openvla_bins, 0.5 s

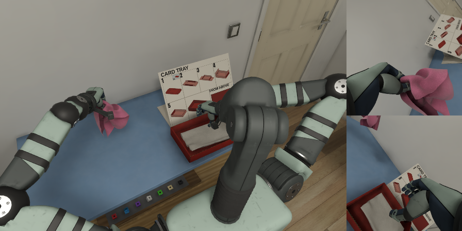R 128 15 946, -11 60 80, -59 -68 43, 53, tips 13 7 104, 17 72 105, 3 72 105, -11 72 102. L -255 -40 832, 0 39 92, -1 92 -39, 0, tips 12 -32 106, 17 -44 106, 3 -42 106, -11 -38 102. Base. Camera 911, 0 -71 -71

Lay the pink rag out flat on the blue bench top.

128 128 129 128 128 128 167 128 128 128 128 128 128 128 128 128 128 128 128 128 128 129 128 128 128 0 128 128 128 128 128 128 128 128 128 128 128 128 128 128 128
